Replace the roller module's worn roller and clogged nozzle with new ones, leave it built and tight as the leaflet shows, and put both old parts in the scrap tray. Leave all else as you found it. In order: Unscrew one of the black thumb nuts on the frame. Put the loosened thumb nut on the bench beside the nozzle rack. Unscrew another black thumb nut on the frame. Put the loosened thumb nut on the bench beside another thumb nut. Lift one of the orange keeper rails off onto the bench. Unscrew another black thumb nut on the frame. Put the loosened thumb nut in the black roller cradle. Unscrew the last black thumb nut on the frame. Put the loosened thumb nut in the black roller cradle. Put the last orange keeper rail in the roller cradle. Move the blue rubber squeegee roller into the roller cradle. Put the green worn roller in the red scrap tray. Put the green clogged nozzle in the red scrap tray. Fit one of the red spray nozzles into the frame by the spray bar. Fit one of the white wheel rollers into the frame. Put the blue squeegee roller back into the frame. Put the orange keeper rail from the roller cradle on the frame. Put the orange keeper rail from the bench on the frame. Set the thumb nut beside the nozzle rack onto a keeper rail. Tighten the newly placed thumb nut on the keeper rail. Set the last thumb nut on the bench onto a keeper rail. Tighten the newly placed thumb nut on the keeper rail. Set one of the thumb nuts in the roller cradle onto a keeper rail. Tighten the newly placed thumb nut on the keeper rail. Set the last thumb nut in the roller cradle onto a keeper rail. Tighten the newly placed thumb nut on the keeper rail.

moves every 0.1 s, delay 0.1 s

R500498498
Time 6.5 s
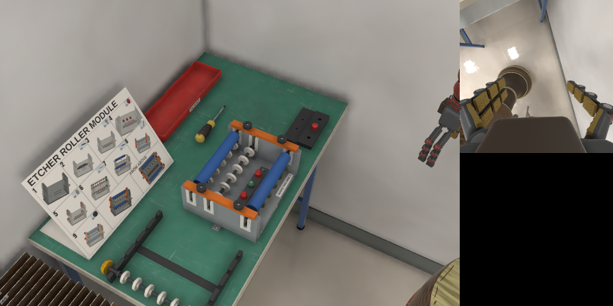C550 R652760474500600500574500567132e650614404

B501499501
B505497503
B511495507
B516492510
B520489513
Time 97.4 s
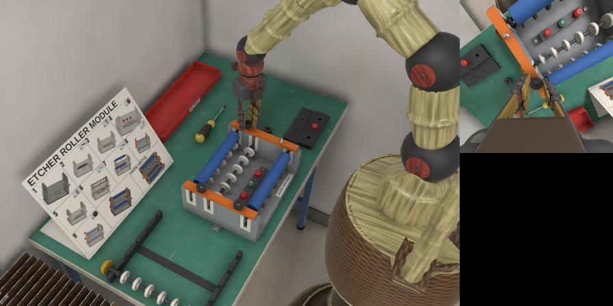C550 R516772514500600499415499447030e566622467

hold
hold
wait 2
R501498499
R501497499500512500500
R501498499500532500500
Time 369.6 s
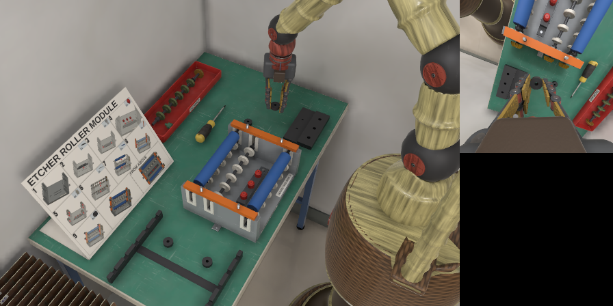C550 R538762523500600500400500505027e580615467

R505489475499484500500
R505489475500484500500
R505489474500485500500
R505489474500485500500
R505489474499484500500
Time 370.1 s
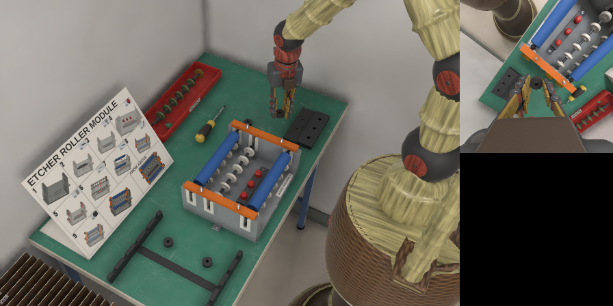C550 R540757510500600500403500475027e584609457

R505489474499484500500
R505491476499485500500
R504499485499491500500
R502507495499497500500
R501507500
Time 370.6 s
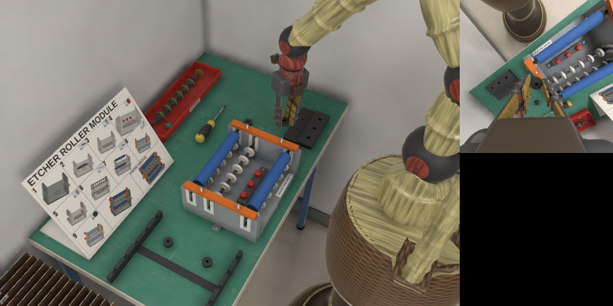C550 R542754499500600500412500453027e589605448

hold
hold
R502498499501500500500
hold
hold
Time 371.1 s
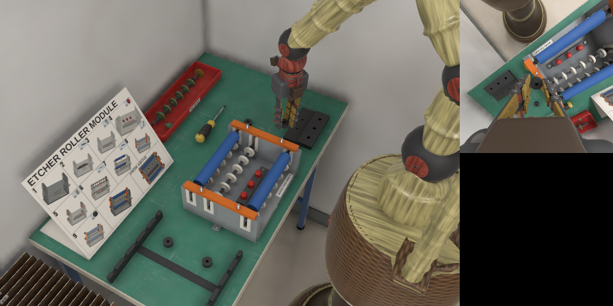C550 R542756499500600500412500453027e588606450

hold
hold
R500498500
hold
R501499500
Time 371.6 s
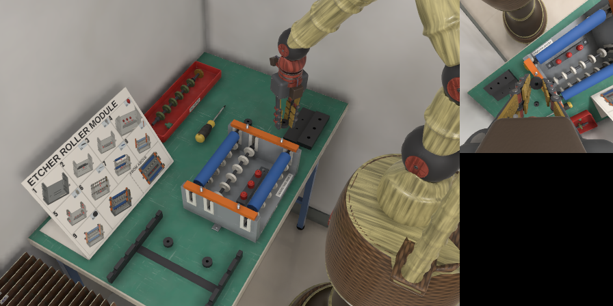C550 R542756499500600500412500453027e587606450

hold
hold
hold
R501508499
R501518500
R501523500
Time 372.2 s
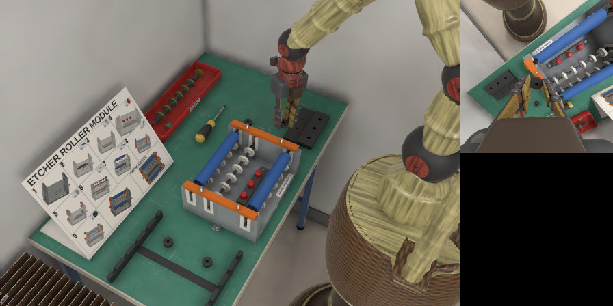C550 R542758499500600500412500453027e587607451

R500522500
R501516500
R502510499
R502504498
hold
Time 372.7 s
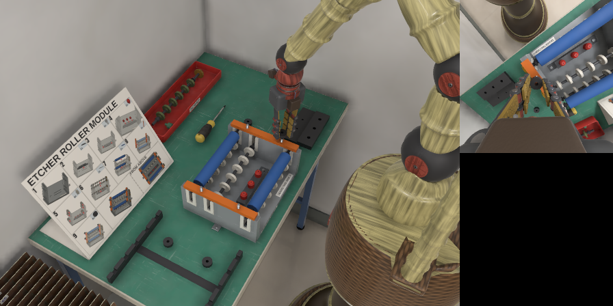C550 R542768500500600499412500453027e582612456

hold
hold
hold
R501500500
R501502500
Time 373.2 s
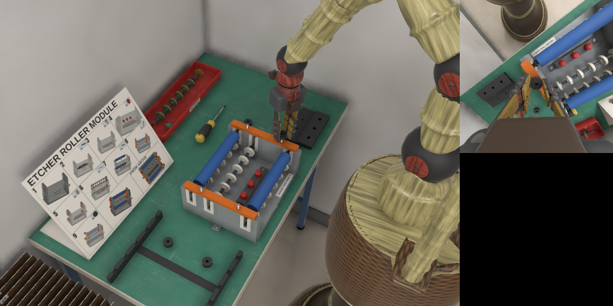C550 R542769500500600500412500453027e581612457

R502502500
R501502499
R501502499
R501502499
hold
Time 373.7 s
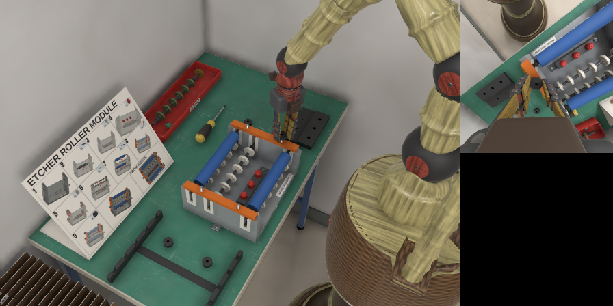C550 R542770500500600500412500453027e581613457

R501503499
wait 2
R501502499
R501501498
hold
R502501498
hold
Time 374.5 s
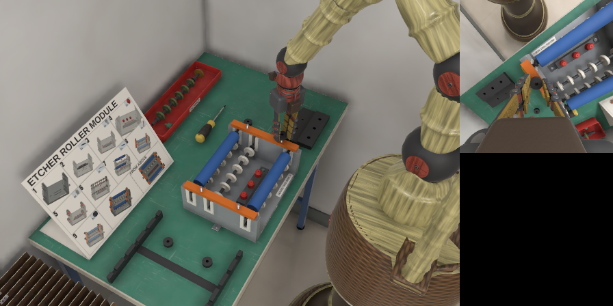C550 R542770500500600500412500453027e581613457

hold
R502499498
R502497498
R501496499
hold
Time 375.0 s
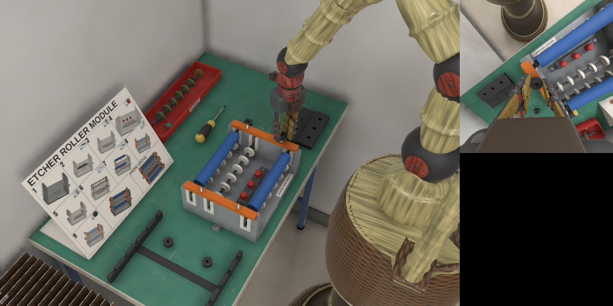C550 R542770499500600500412500453027e581613457

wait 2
R501499499
R501499498
R501500498
R501501499
R501501499
R501501500
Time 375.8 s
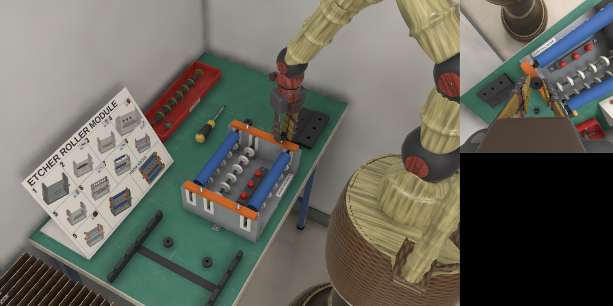C550 R542770499500600500412500453027e581613457

hold
R501499499
hold
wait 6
R501501499
R501503499
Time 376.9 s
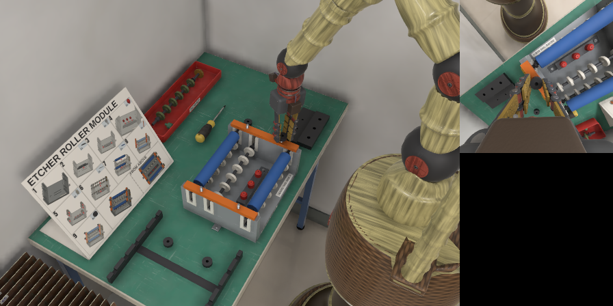C550 R542771499500600500412500453027e581613457

R501504499
R501503499
hold
hold
R501501499
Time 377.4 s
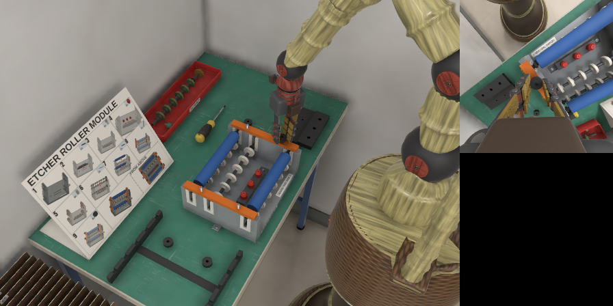C550 R542772499500600500412500453027e580614458

hold
hold
R501501499500521500500
R501501499500543500500
R501501499500551500500
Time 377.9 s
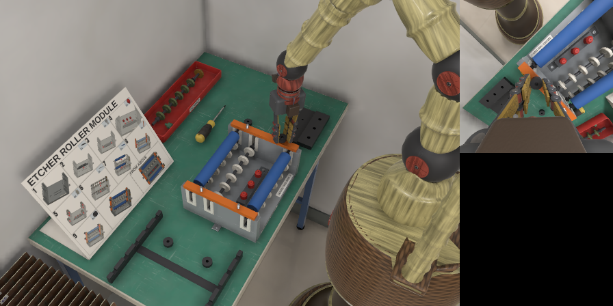C550 R542772499500600500407499464027e580614458

R501501499500551500500
R501501498499551500500
R501501498499551500500
R501501498500551500500
R501501498500552500500
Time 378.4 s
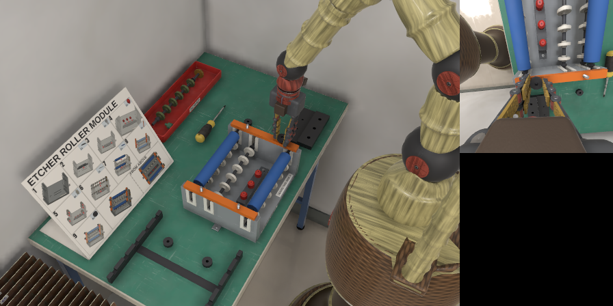C550 R543772499499600500417500555027e580614458

R501501498499552500500
R501501498499551500500
R501501497500551500500
R500501497500552500500
R500501498499552501500
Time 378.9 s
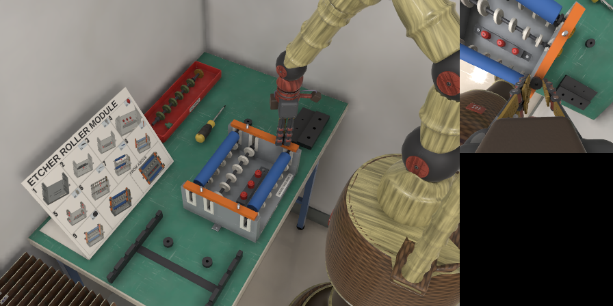C550 R543772499500600501507499600027e579614458

R500501498499551501500
R500501498500551500500
R500501498500551500500
R500501498500551501500
R499501499500552501500
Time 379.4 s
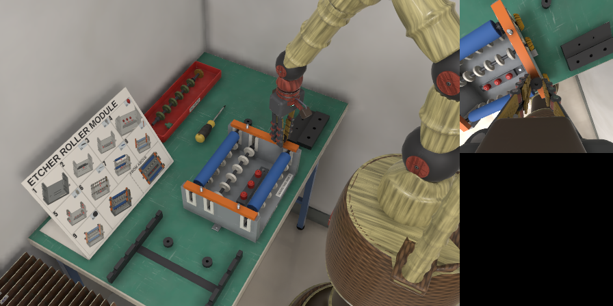C550 R543772499500600501586499552027e579614458

R499501499500552501500
R499501499500551501500
R500501499500551501500
R500500499500551501500
R500501499500552500500
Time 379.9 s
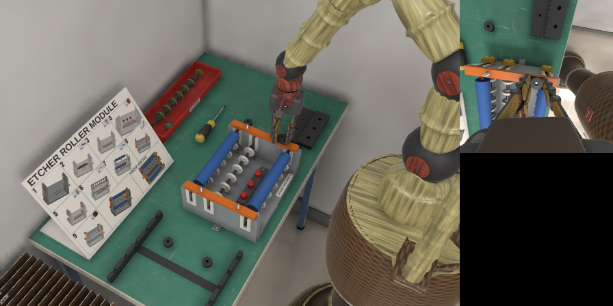C550 R542772499501600500591500460027e579614459

R500501499500552500500
R500501500500551501500
R500500500500551500500
R500500500501552500500
R501500500501552500500
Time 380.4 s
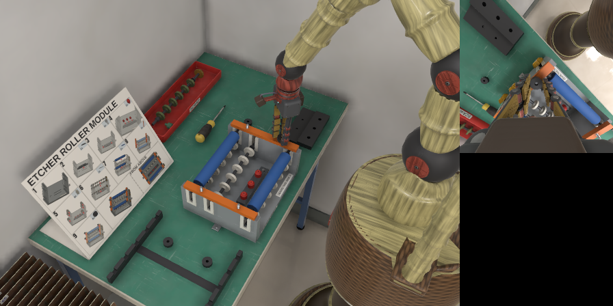C550 R542773499501600500519499402027e579614459

R501500500500551500500
R501500500501548500500
R501500499501530500500
R501500499500511500500
hold
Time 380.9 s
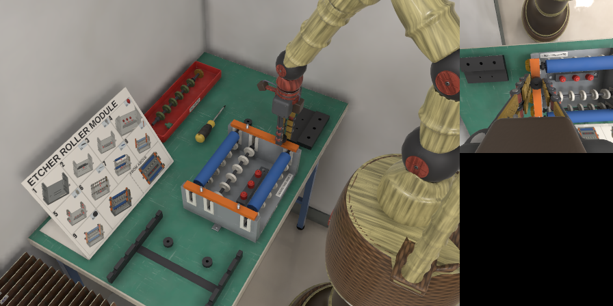C550 R542773499500600499448500415026e579614459

hold
R501497499
R501495500
R501494500
hold
hold
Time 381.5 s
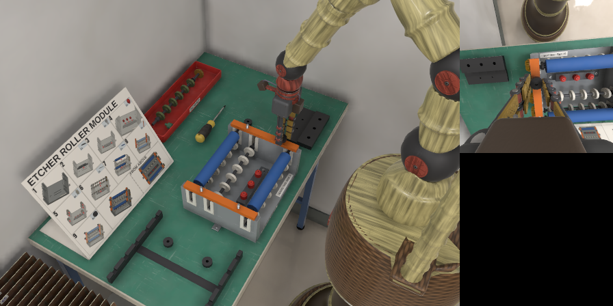C550 R542773499501600499447500415027e579614459

R501496499500500500515
R501497499
hold
hold
hold
R501497499500497500500
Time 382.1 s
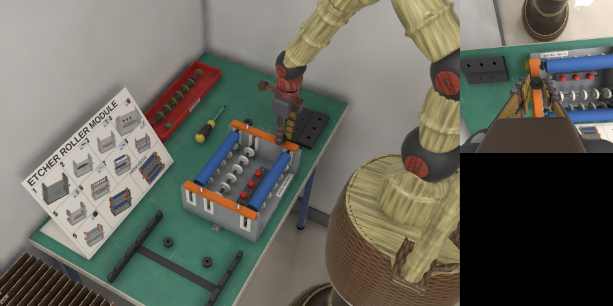C550 R542773499501600500447500415030e579614459

R501497498500479500500
R501497498500459501500
R501499499500451500500
R501499500500450500500
R500499500500449500500
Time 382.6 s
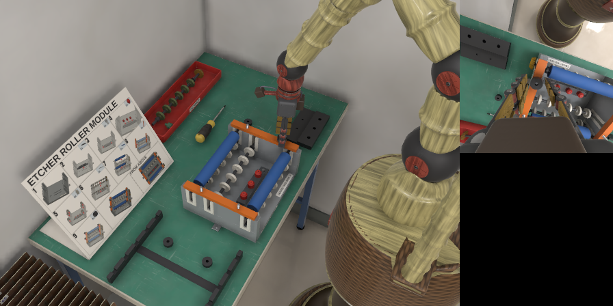C550 R542772499501600500494500400042e580614458

R501499499500449500500
R501499499500449500500
R501499499500449500500
R501498499500449500500
R501498499500449500500
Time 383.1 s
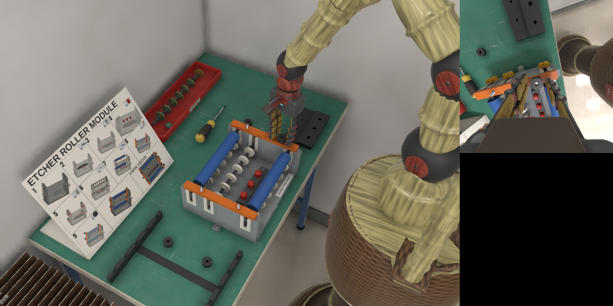C550 R542772499500600501579500439042e580614458

R501499499500450500500
R501499500500450500500
R501498500500449500500
R501498500500449500500
R501499499500449500500
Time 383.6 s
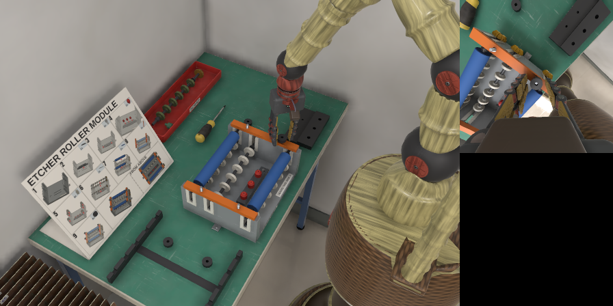C550 R543772499500600500596500529042e580614459

R500499499500449500500
R500498499501450500500
R501498500501450500500
R501499499500449500500
R501499499500449500500
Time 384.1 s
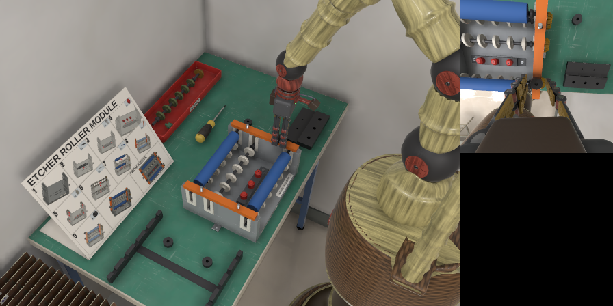C550 R543772499499600501531500595042e580614458

R501498500500449500500
R501498500500450500500
R501499500500450500500
R501499499500449500500
R501499499500449500500
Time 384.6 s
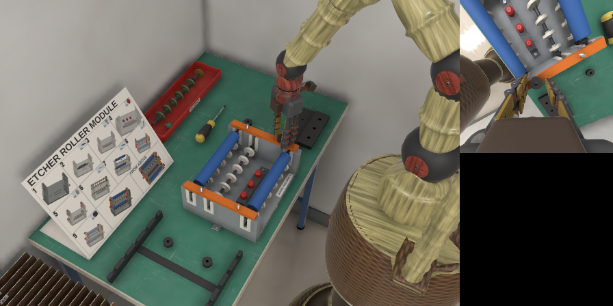C550 R543772499500600499440500580042e579614459

R500498499500449501500
R500498499500450501500
R501498500501450500500
R501499500501449500500
R501499499500453500500
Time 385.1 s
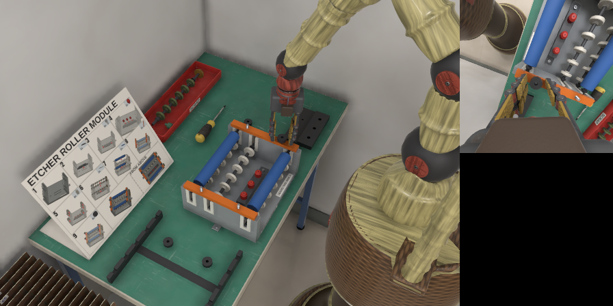C550 R542772499500600499400500497042e579614458

R501499499500471500500
R501498499500489500500
hold
R501498499500501500476
hold
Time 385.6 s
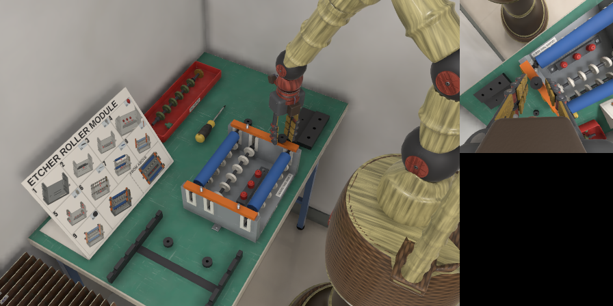C550 R542772499500600500412500452042e579614458

R501499500
hold
hold
hold
hold
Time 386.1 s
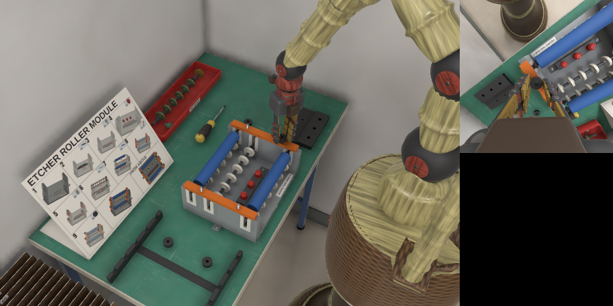C550 R542772499500600499412500453028e579614459

hold
hold
hold
hold
hold
R502498500500521500500
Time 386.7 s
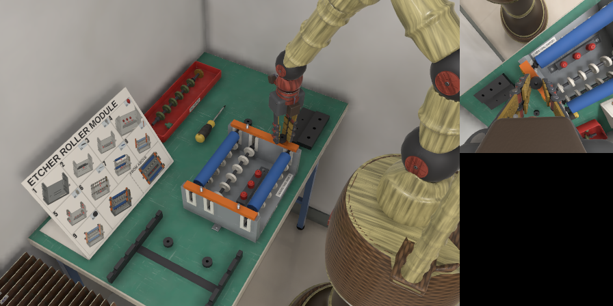C550 R542772499500600500412500453027e579614459

R502498500500542500500
R502498499500550500500
R502498499500551500500
R502498499500552500500
R501498499500552500500
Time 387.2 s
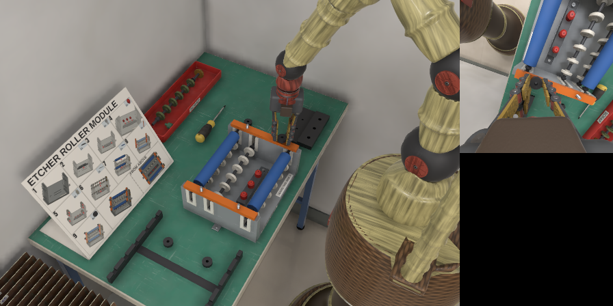C550 R542772499500600499402500520027e579614459

R501498499500551500500
R501498499500551501500
R501498499500551501500
R500498499500551500500
R500498499500551500500
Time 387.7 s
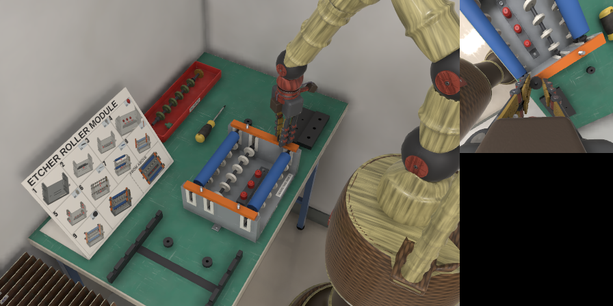C550 R543772499499600500461500592027e580614459

R500498499500551500500
R500498499500551500500
R500498499500550500500
R500498499500551500500
R500498499500551500500
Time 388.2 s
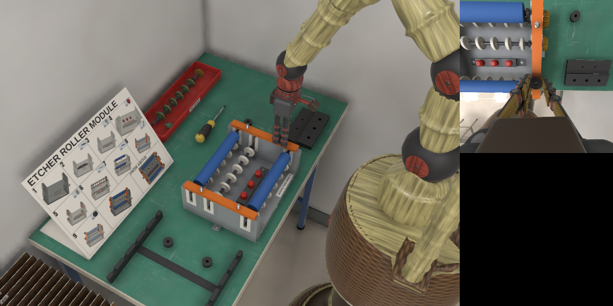C550 R543772499500600500553500585027e579614459

R500498499500551500500
R500498500500551500500
R500498500500551500500
R500498500501550500500
R500498500501550500500
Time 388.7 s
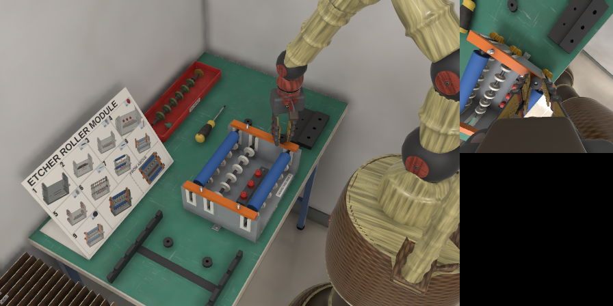C550 R543772499500600500599500515027e579614459

R500497500500551500500
R500497500500551500500
R500497500500551500500
R501497500500551500500
R501497500500551500500
